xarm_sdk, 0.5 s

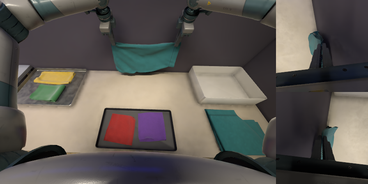R 763 -230 317, 31 -1 -95, -95 1 -31, 5. L 765 184 315, 31 0 -95, 95 0 31, 4. Base. Camera 130 2 674, 56 2 -83, 3 -100 0
right.set_servo_cartesian([763.2, -230.2, 317.2, -161.9, -0.2, -90.6])
right.set_gripper_position(35)
left.set_servo_cartesian([765.2, 184.3, 315.0, 162.1, 0.1, 89.7])
left.set_gripper_position(29)
base.move(0.0, 0.0, 0.0)

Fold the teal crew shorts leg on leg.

right.set_servo_cartesian([768.5, -231.1, 313.3, -159.8, 0.0, -90.6])
right.set_gripper_position(0)
left.set_servo_cartesian([769.7, 186.0, 311.0, 159.8, 0.0, 89.7])
left.set_gripper_position(0)
base.move(0.0, 0.1, 0.0)
